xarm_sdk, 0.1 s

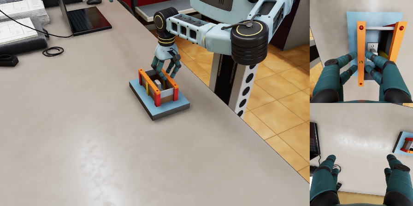R 382 -360 313, 0 0 -100, 0 100 0, 112, tips 19 -66 131, 19 66 131, -19 66 131, -19 -66 131. L 364 34 106, 0 0 -100, 98 -17 0, 16, tips 19 16 131, 19 -17 131, -19 -17 131, -19 17 131. Camera 869 690 680, -42 -62 -66, -82 58 -2
right.set_servo_cartesian([382.5, -360.1, 312.6, 180.0, -0.1, 180.0])
right.set_gripper_position(850)
right.move_thumb(18.6, -65.9, 131.1)
right.move_index(18.6, 65.7, 131.2)
right.move_middle(-18.6, 65.7, 131.2)
right.move_ring(-18.6, -65.7, 131.2)
left.set_servo_cartesian([363.7, 34.3, 106.0, -179.9, -0.2, 80.1])
left.set_gripper_position(123)
left.move_thumb(18.6, 15.6, 131.4)
left.move_index(18.6, -16.8, 131.3)
left.move_middle(-18.6, -17.0, 131.3)
left.move_ring(-18.6, 17.3, 131.2)

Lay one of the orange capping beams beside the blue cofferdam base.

right.set_servo_cartesian([382.4, -360.1, 312.6, 180.0, 0.0, 180.0])
right.move_thumb(18.6, -65.8, 131.2)
left.set_servo_cartesian([363.7, 34.0, 102.0, -179.7, 0.2, 80.0])
left.set_gripper_position(0)
left.move_thumb(18.6, 10.6, 129.4)
left.move_index(18.6, -9.3, 128.8)
left.move_middle(-18.6, -9.4, 128.8)
left.move_ring(-18.6, 9.7, 128.7)
